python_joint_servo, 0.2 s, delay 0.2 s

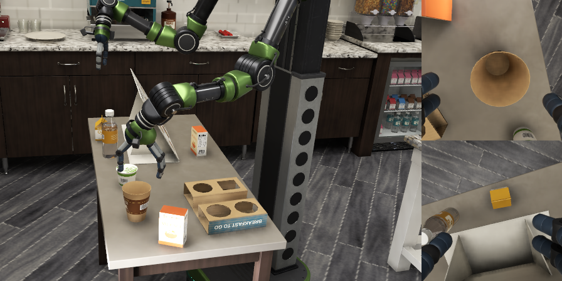R joints 25 19 99 45 -107 105, 564 -358 327, 9 0 -100, -41 -91 -4, 79, tips 0 -48 146, 12 48 147, -12 47 147. L joints 12 21 69 32 -66 124, 641 289 172, 0 0 -100, 80 -60 0, 102, tips 0 60 146, 12 -59 147, -12 -59 147. Torso joints 822. Base. Camera 1110 1503 811, -46 -80 -38, -88 48 6
right.servo_j([0.436, 0.327, 1.728, 0.779, -1.867, 1.839])
right.gripper.move(0.079)
right.move_thumb(0.000, -0.048, 0.146)
right.move_index(0.012, 0.048, 0.147)
right.move_middle(-0.012, 0.047, 0.147)
left.servo_j([0.217, 0.374, 1.208, 0.565, -1.145, 2.161])
left.gripper.move(0.102)
left.move_thumb(0.000, 0.060, 0.146)
left.move_index(0.012, -0.059, 0.147)
left.move_middle(-0.012, -0.059, 0.147)
torso.move(0.822)
base.move(0.000, 0.000, 0.000)

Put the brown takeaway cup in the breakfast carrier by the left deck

right.servo_j([0.436, 0.328, 1.727, 0.779, -1.867, 1.839])
right.move_middle(-0.012, 0.048, 0.147)
left.servo_j([0.200, 0.390, 1.111, 0.580, -1.068, 2.128])
left.move_thumb(0.000, 0.060, 0.145)
